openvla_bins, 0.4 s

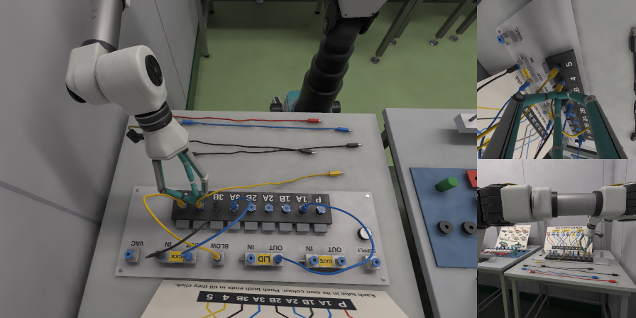R -96 88 579, 23 75 62, 77 -53 36, 0, tips 0 -4 199, 2 2 199, -1 4 200. Base. Camera 654, -1 -43 -90

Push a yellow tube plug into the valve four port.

128 128 127 130 128 128 77 128 128 128 128 128 128 128 128 128 128 128 128
